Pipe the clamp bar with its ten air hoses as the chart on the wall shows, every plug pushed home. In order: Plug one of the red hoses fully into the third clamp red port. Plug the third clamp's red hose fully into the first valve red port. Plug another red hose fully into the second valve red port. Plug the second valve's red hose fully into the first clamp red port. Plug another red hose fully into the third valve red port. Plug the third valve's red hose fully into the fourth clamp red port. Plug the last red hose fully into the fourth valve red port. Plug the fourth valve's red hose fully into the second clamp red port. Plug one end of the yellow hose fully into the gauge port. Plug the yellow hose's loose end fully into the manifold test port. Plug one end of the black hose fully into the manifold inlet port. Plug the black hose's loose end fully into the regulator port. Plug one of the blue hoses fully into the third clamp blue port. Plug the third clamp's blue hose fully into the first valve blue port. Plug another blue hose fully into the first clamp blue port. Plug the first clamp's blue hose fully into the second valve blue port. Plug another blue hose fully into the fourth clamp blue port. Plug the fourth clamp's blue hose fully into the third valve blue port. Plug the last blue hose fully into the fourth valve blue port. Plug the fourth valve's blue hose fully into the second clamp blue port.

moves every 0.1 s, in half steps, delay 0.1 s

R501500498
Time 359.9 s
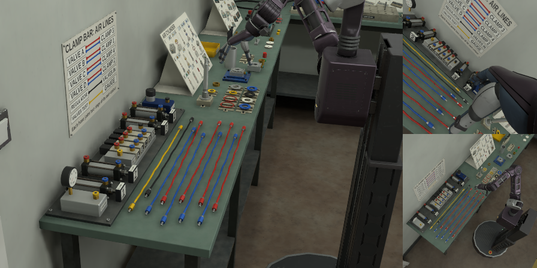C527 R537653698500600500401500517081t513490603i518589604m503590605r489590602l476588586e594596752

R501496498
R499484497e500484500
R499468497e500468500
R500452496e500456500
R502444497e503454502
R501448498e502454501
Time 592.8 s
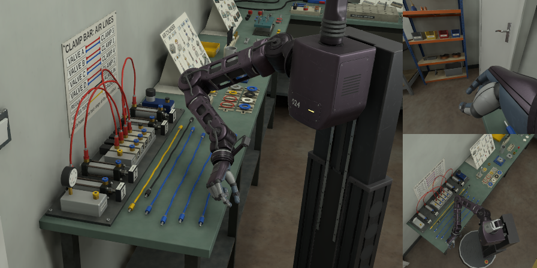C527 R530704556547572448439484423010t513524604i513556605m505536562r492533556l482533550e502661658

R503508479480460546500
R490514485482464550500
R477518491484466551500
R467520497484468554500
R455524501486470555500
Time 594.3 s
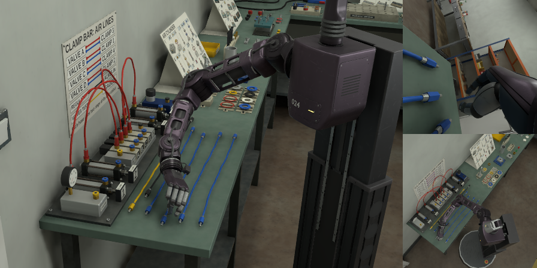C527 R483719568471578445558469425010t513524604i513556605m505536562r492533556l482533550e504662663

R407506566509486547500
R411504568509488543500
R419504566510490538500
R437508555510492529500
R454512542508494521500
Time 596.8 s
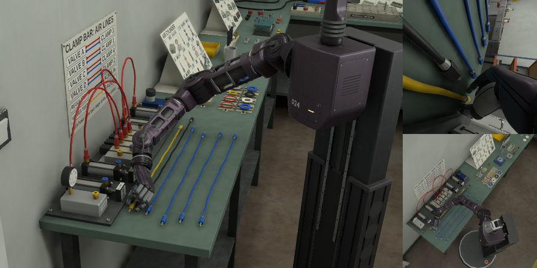C527 R458729587447567448572502431011t513523604i512557605m505537562r492533556l482533550e506665663

Rt500504500i501495500
R500502500t500501500i501495500
Ri500498500
R500496500t502515494i503484494m500500499r500501498l500500499
R500490500t504530486i506470485m500500497r500500497l500500498
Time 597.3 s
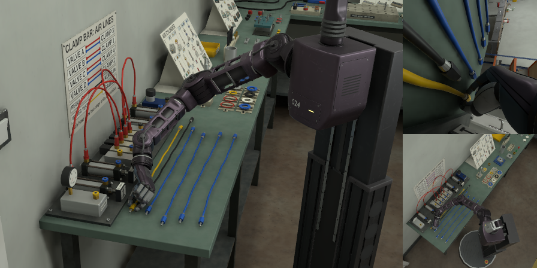C527 R458729587447567447572502431008t513526605i512556606m505537562r492533556l482533550e506665663

R499478497t504533482i506468482l501500498
R501470498t503524489i504478490m500500497r500500498l501500498
R501476498t501515495i502486495m500500497r500500498l501500498
Rt501514495r500500498
Rm500500497r500500498l500500498
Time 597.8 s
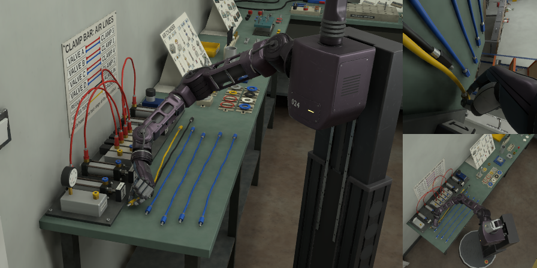C527 R458724587447567448572503431001t513531603i513552604m505537558r492534552l483533547e505662665

Rr500500498l500500498
Rt501516494i503483494m500500498r500500498
Rm500500498r500500498l500500498
Rm500500498l501499500
hold
hold
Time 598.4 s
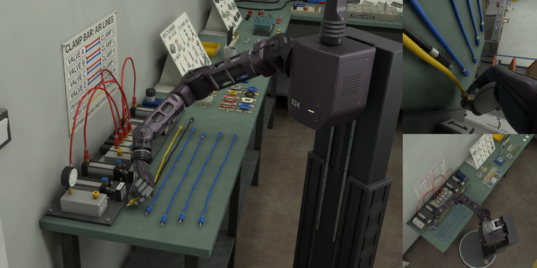C527 R458724587447567448572503431001t513530604i513551605m505537553r492533549l483532545e505662665

hold
hold
hold
hold
R503498499
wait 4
R507490497507492504500
R510478494516484507500
R518470490528474512500
R524470487535466516500
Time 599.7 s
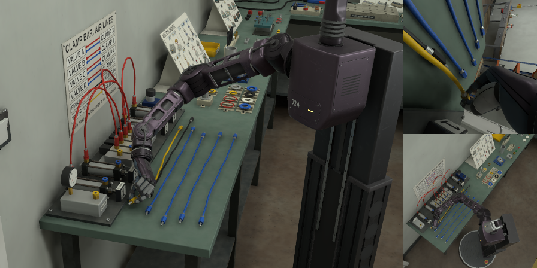C527 R460721586449570449578513439001t513530604i513551605m505537553r492533549l483532545e502657665

R527472486540460519500
R528474484541460522500
R526476483540460524500
R524476484539458525500
R518478485537458527500
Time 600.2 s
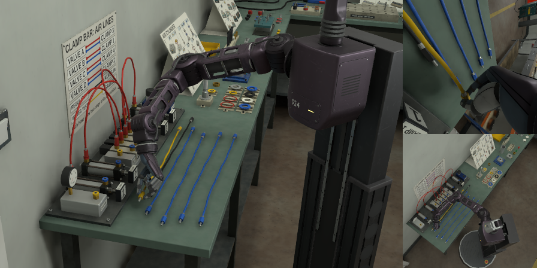C527 R466715583451576457587544479001t514530604i513551605m505537553r492533549l483532545e495647659

R513478487538458530500
R504480489535458530500
R496480491534458532500
R485484494533456534500
R474484496533456534500
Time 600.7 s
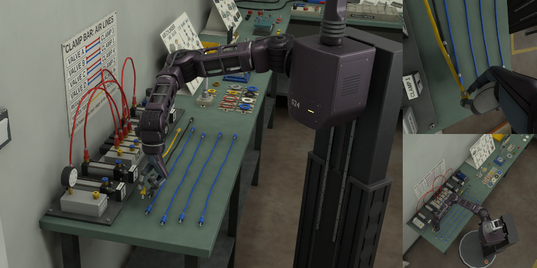C527 R466711581446574461570566526001t514531604i513551605m505537553r492533549l483532545e491641649

R462484501533456534500
R451482504531458535500
R442482507529456533500
R437484512528456531500
R436482513530454532500
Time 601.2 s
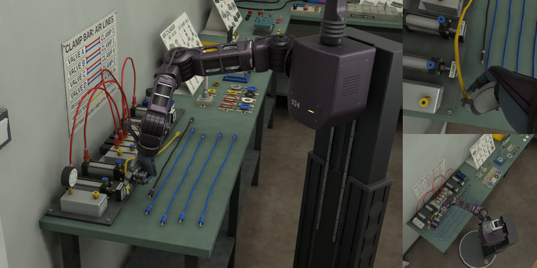C527 R452706582441568457532569565000t515531604i513552605m505537553r492533549l483532545e490637642

R440482515531456530500
R446482512531454530500
R456484511531454530500e498482499
R469482509531454530500
R478484506534456529500
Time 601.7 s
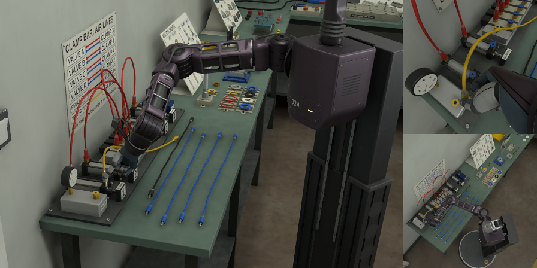C527 R439702585442565451485550585000t515531604i513552605m505537553r492533549l483532545e489633641

R487486502537456527500
R497490498539458525500
R499494497537462524500
R499498495536468521500
R497504493526478515500
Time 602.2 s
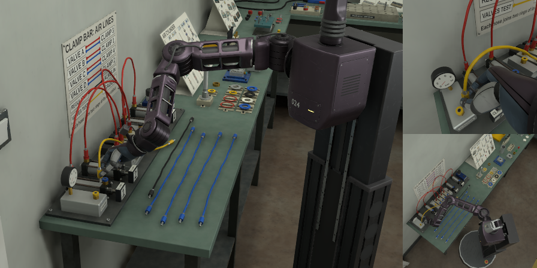C527 R437701585445569453447514583000t515531604i513552605m505537553r492533549l483532545e489632639

R495508492517484510500
R498506496509492505500
hold
hold
R503498499
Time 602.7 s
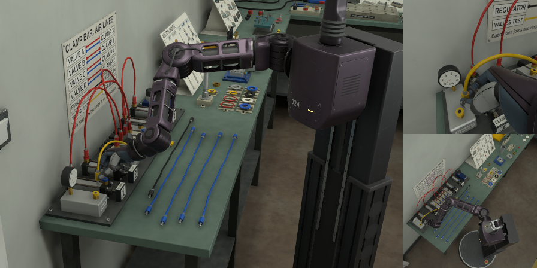C527 R435702584445570455440505580000t515531604i513552605m505537553r492533549l483532545e489633637

hold
hold
hold
hold
hold
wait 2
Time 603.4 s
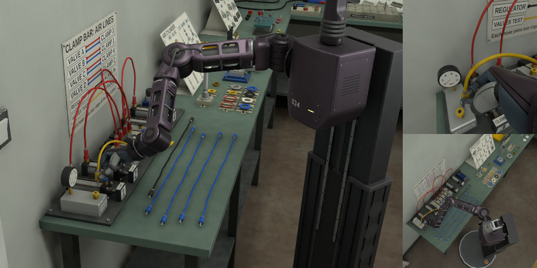C527 R435702584445570455440505580000t515531604i513552605m505537553r492533549l483532545e489633637

hold
hold
hold
R496508484510500494500
R491518469519500488500
R493518468515500490500
